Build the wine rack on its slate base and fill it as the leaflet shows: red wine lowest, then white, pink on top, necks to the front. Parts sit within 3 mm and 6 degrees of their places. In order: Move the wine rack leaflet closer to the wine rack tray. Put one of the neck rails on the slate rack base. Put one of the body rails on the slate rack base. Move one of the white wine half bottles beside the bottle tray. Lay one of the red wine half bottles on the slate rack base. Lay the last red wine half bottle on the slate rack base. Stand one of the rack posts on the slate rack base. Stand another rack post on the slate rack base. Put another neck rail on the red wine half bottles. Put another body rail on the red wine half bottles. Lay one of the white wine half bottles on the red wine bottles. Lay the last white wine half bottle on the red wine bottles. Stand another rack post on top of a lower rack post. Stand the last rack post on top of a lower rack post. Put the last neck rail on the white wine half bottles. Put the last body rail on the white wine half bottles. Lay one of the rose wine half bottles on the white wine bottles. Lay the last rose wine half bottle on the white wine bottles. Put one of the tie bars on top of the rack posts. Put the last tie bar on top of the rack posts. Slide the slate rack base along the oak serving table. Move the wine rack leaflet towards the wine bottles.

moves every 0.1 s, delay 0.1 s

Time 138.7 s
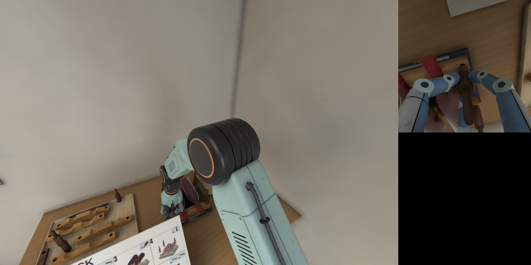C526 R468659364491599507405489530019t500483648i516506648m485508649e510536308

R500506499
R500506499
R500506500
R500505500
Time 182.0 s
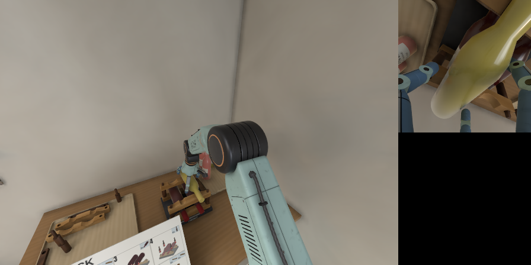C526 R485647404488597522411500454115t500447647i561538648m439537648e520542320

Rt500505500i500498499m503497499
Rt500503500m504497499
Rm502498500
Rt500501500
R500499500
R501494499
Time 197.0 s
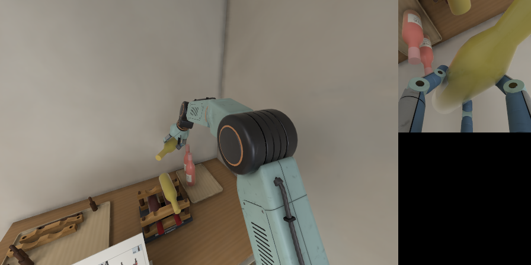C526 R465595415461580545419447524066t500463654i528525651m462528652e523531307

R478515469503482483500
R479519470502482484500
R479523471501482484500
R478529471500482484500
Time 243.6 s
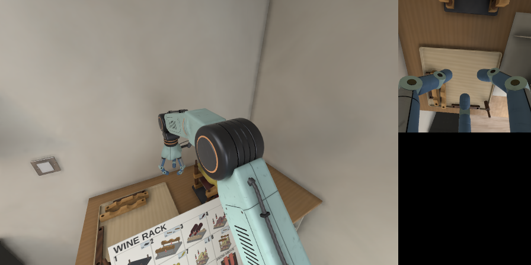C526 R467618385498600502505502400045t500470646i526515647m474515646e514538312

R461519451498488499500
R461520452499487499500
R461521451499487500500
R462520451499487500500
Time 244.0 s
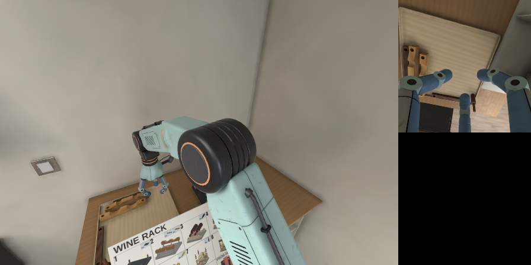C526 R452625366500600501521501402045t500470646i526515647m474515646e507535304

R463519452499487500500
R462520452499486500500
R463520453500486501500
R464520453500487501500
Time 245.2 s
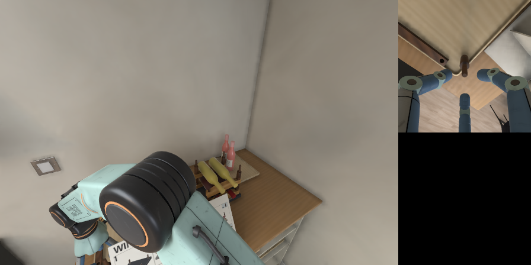C526 R415652318500600500563500422045t500470646i526515647m474515646e483544290

R500502500
hold
hold
R500504500
R500510500
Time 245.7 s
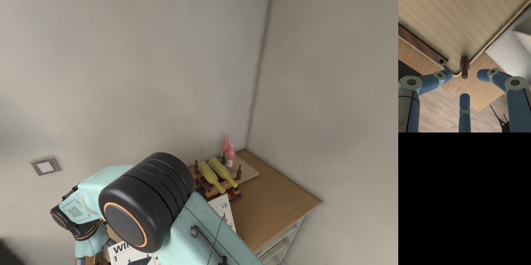C526 R415654318500600499563500422045t500470646i526515647m474515646e483545290

R500519500
R500525500501500500500
R500528500
R500527500
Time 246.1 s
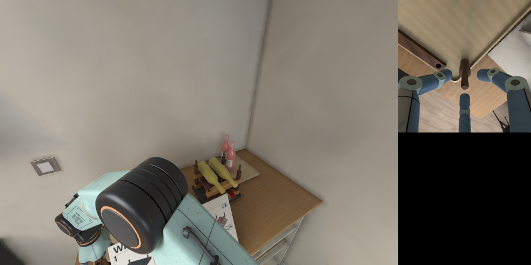C526 R415663318500600500563500422045t500470646i526515647m474515646e480548291

R500522500
R500517500
R500511500
R501508500
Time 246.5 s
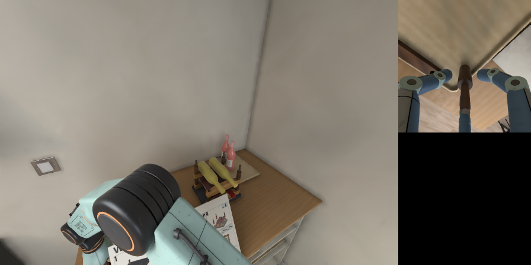C526 R415672318500600500563500422045t500470646i526515647m474515646e477553292

hold
hold
hold
Rt500515500i491494501m509494501
hold
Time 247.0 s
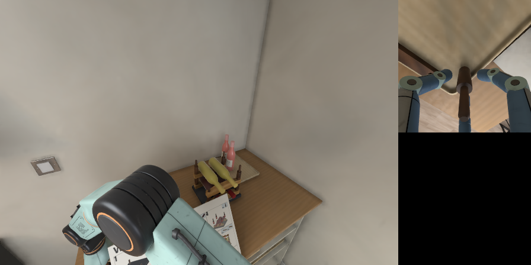C526 R415673318500600500563500422045t500470646i526515647m474515646e476554293

Ri490494500m510494500
Ri492496499m507496499
Ri495497499
Rt500502500i492496498m507496499
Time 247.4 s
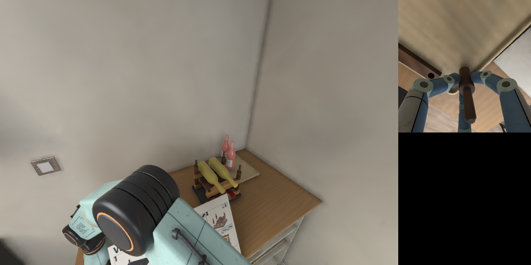C526 R415673318500600500563500422022t500484647i518510647m483510647e476554293

Ri489495497m510495498
Rt500504499i487494495m512494496
Rt500505498i485493494m515494494
Rt500507497i483493492m517495492
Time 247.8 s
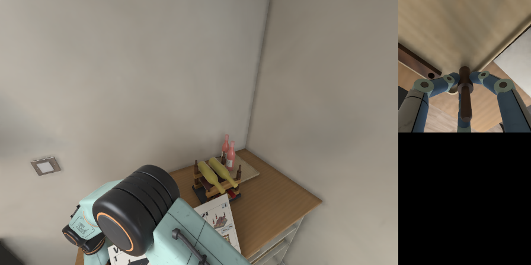C526 R415673318500600500563500422019t500483648i516508648m484508648e476554293

Rt500509496i482494491m517496492
hold
R499499500
R500494500
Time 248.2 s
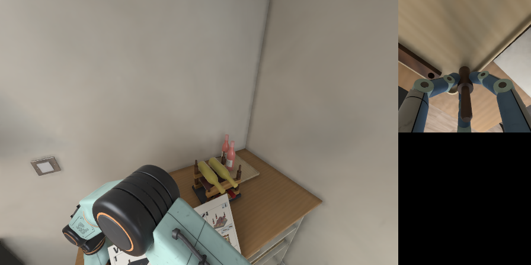C526 R415673318500600500563500422018t500484647i515508648m484508648e476554293

R501486500
R505478503500501500500
R510472508500503500500
R525470518500506500500
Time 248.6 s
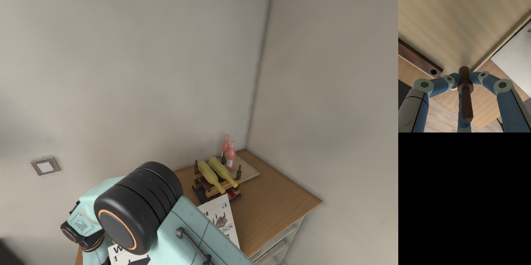C526 R415667318500600500562501422018t500484647i515508648m484508648e479550292

R539473527500509500500
R547475533499511500500
R550478536499513499500
R551480537500514499500
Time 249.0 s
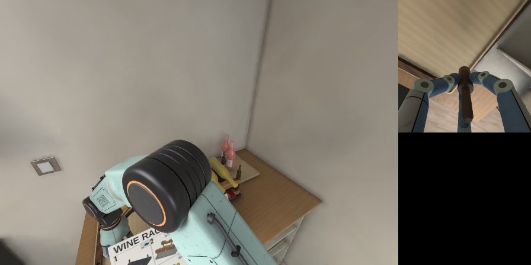C526 R430655328499600500552501415018t500484647i515508648m484508648e491540294

R550482536500514499500
R551482536500514499500
R551482537500515499500
R550482537501515499500
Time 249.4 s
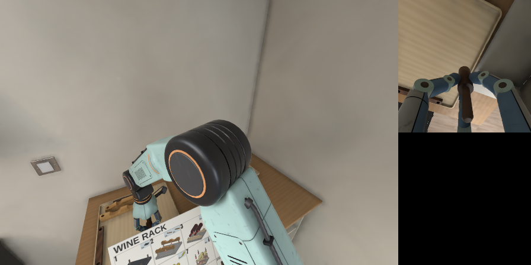C526 R449648342499600500536500407018t500484647i515508648m484508648e505533298

R549482536501515499500
R550482536500515499500
R550482535500515499500
R551482536500514499500
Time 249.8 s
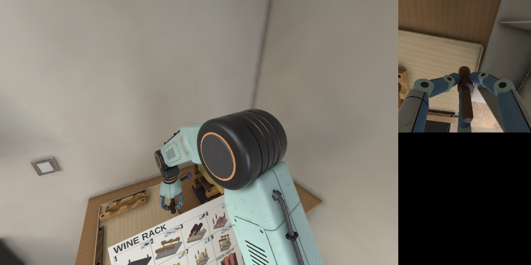C526 R474639360499600500511500401018t500484647i515508648m484508648e517529300

R550482536500513499500
R550483537500512499500
R548486534500511499500
R542491529500510498500
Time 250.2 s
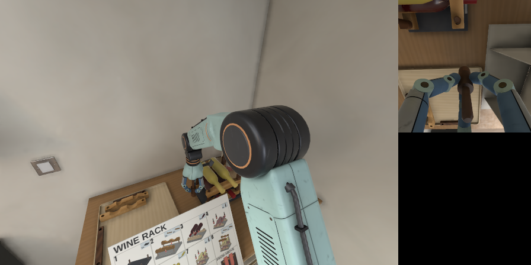C526 R496631376499600500491500400018t500484647i515508648m484508648e525529304

R535497525500508498500
R524507517500505499500
R515515510501503500500
R506515505
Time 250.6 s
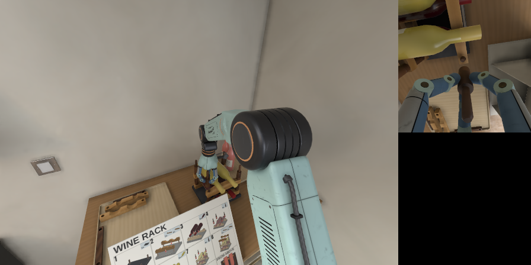C526 R510629386500600499480499402018t500484647i515508648m484508648e530531310

R501511501
R500505500500500499500
hold
hold
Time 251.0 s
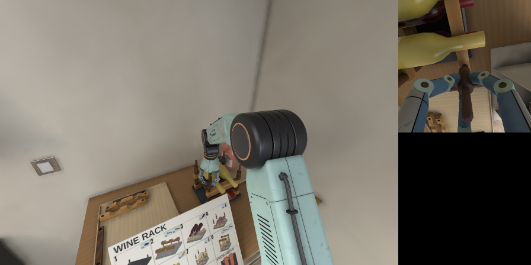C526 R513635387500600500478500402018t500484647i515508648m485508648e530533312

hold
R500501500
R500502500499500501500
R500503501497500502500
R501503502497500502500
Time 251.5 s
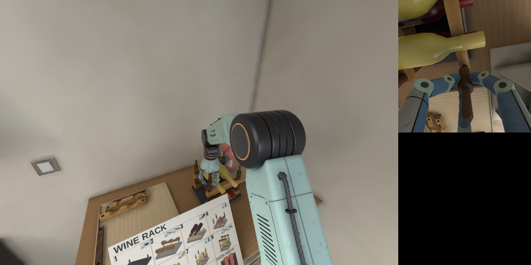C526 R513635387500600498478498402018t500484647i515508648m485508648e530533313

R500504501498500502500
R500505500499500501500
R500505500
R500505500
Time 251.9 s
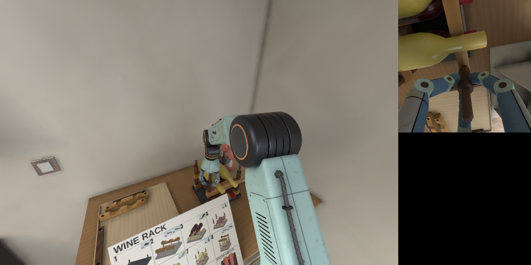C526 R513637388498600496478495403018t500484647i515508648m485508648e530535315

R500506500
R500506500
R500506500
R500505500
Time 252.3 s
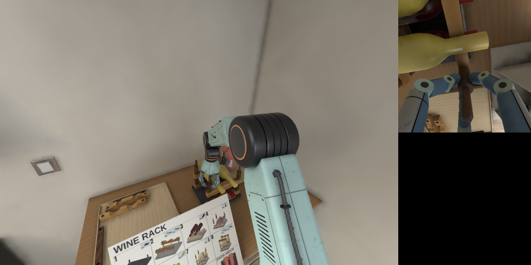C526 R513640388498600496478495403018t500484647i515508648m485508648e530535316

R500503500
hold
R500501500t500501499i497499497m504499497
Rt500502499i495499496m505498496
Rt500503498i494498495m506498495
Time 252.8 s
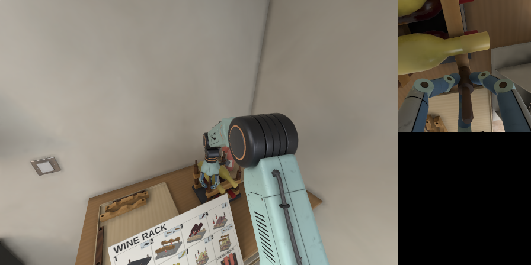C526 R513641388498600496478495403019t500484647i515508648m484509648e530536316

Ri492497495m508497495
Rt500501500i496499499m504499499
Rt500499500i501500501m500500501
Rt500497500i503501501m498501501
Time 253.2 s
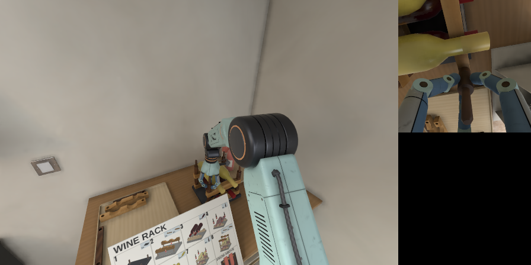C526 R513641388498600496478495403020t500483647i516509646m483509647e530536316

Rt500495500i504502500m496502500
R500496500t500487500i511507500m489506500
R500489500t500489500i509506500m491506500
R500478499i506504500
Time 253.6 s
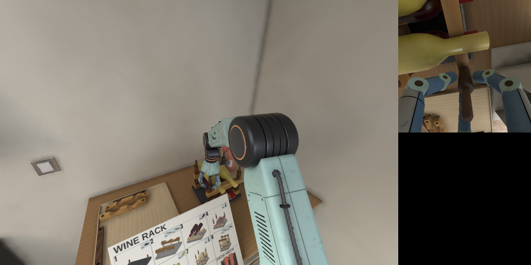C526 R513640388498600496478495403036t500475647i523513647m477512647e530536316

R500470499500501500500m498502500
R499458498500505500500m500500499
R498447497500511500500
R493443495500520501500
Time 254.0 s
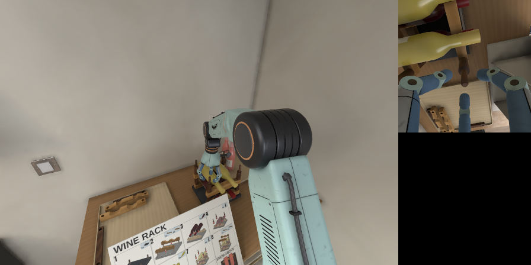C526 R513628387498600496475496403045t500470647i526515647m474515647e531532311

R488447492499528502500
R480461490499531503500
R473477489499531503500
R465494492499532503500
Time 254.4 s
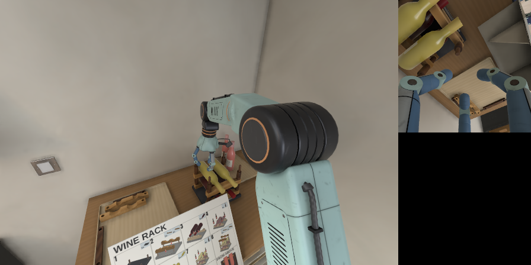C526 R506604384493600498437494423045t500470647i526515647m474515646e532527303

R457506498498534503500
R454515505498535504500
R456519510498535504500
R458521514497534504500
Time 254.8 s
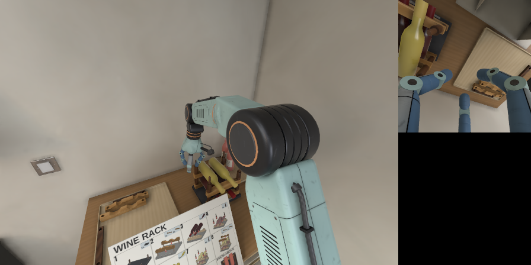C526 R490606383489599500410490458045t500470647i526515647m474515646e527528303

R458522517497534505500
R460522520497534505500
R462522521496534505500
R463524523496534505500
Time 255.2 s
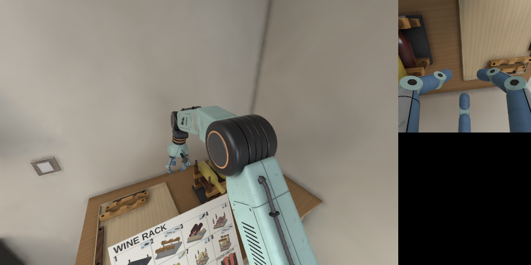C526 R470617391484599503402483514045t500470647i526515647m474515646e519536312

R464524525496534506500
R466526526495534506500
R467528527495534506500
R466534528495531505500
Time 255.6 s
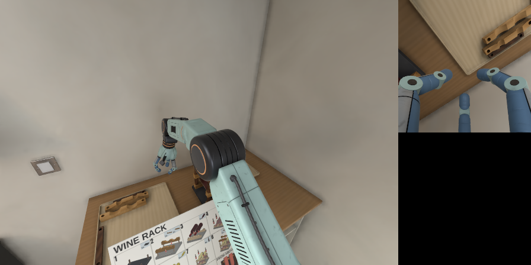C526 R454627402478598504424480561045t500470647i526515647m474515646e510549323

R465540528496527505500
R470542524497519504500
R478541519499512503500
R487536512
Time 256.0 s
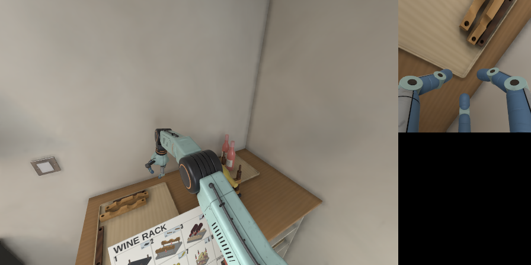C526 R442642411475597506449482584045t500470647i526515647m474515646e501570333

R493530507501502501500
R497522504
R499515502
R500507501
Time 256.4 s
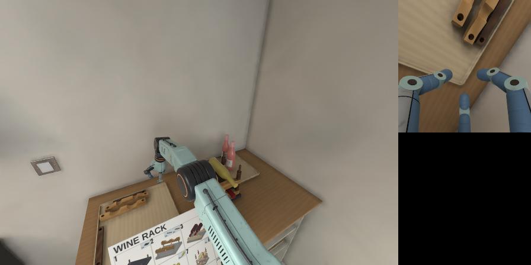C526 R437656415475596508454481587045t500470647i526515647m474515646e498582336

hold
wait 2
B500502500
R500501500 B500507500
B500513500
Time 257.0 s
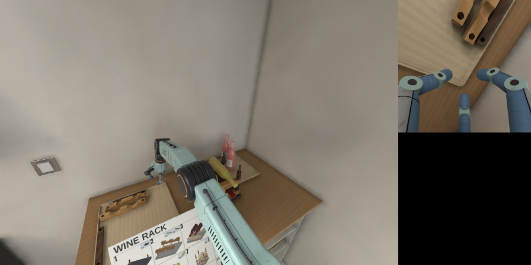C526 R437657415474596508454481587045t500470647i526515647m474515646e497583337

B500520500
B500526501
B500529501
B500532500
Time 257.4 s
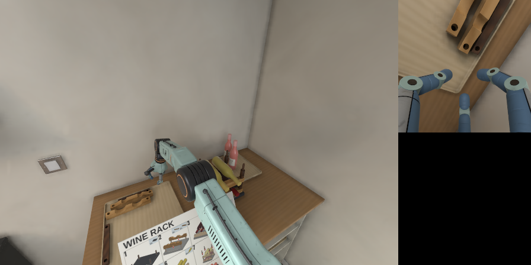C526 R437657415474596508454481587045t500470647i526515647m474515646e497583337

B500534500
B500535500
B500534501
B500532501
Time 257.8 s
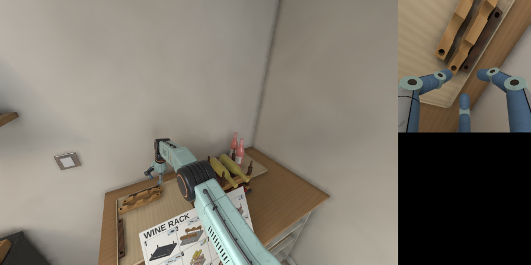C526 R437657415474596508454481587045t500470647i526515647m474515646e498583337

B500529500
B500525500
B500519500
B500513500
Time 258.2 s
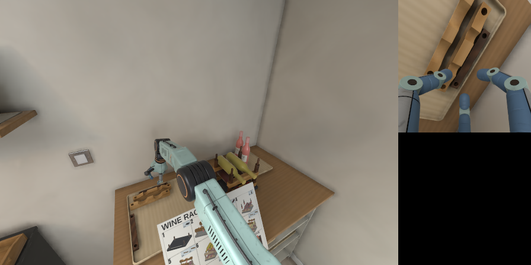C526 R437657415475596508454481587045t500470647i526515647m474515646e498583337

B500507500
hold
hold
hold
